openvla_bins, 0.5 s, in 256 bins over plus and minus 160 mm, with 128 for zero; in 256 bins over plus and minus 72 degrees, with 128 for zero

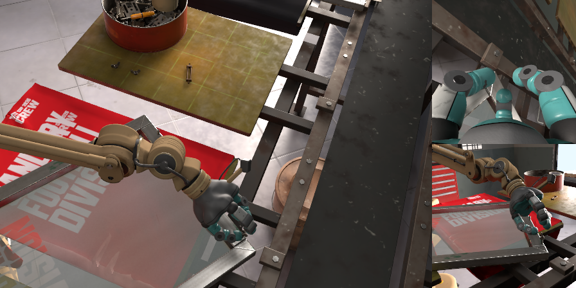R 56 171 1001, 70 67 24, -30 58 -75, 26, tips 0 -23 119, 21 12 119, -20 11 119. Camera 1001, 6 -58 -81

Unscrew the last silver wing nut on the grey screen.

124 122 139 111 135 151 33 128 130 128 127 127 128 129 127 128
